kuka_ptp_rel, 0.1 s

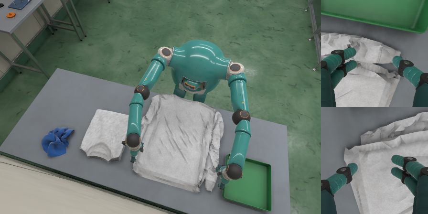R joints 110 37 -65 30 -98 92 20, 705 -221 108, 5 0 -100, -100 5 -5, 55, tips 0 -37 145, 12 36 147, -12 36 147. L joints 110 40 -74 24 -89 92 16, 695 284 98, 0 0 -100, 99 14 0, 59, tips 0 39 146, 12 -38 147, -12 -38 147. Torso joints 406. Base. Camera 922 -17 1218, -45 -13 -88, -29 96 1

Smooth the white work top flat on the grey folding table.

R: PTP_REL {A1 0.11, A2 -0.28, A3 -0.05, A4 -0.47, A5 -0.04, A6 -0.02, A7 -0.18}
R: GRIP(56.0)
L: PTP_REL {A1 0.03, A2 -0.29, A3 -0.01, A4 -0.74, A5 0.00, A6 -0.01, A7 -0.45}
L: GRIP(60.0)
SET_base({forward 0.5, left 2.5, turn_left -0.57})
